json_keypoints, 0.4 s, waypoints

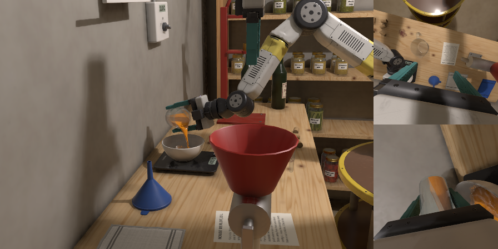R 844 -137 148, 93 -20 -29, -27 12 -96, 75. L 550 144 412, 0 0 -100, 0 100 0, 110. Camera 498 1100 548, 22 -92 -31, -97 -22 -3
{"right": {"points": [731.6, -112.3, 183.2, 856.6, -142.6, 193.8, 830.9, -131.3, 103.0]}, "left": {"points": [550.3, 143.5, 532.0, 550.0, 208.5, 412.0, 550.1, 78.5, 412.0]}}

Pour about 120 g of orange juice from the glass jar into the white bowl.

{"right": {"points": [729.9, -110.5, 180.3, 853.4, -139.9, 190.5, 832.5, -133.0, 108.3]}}
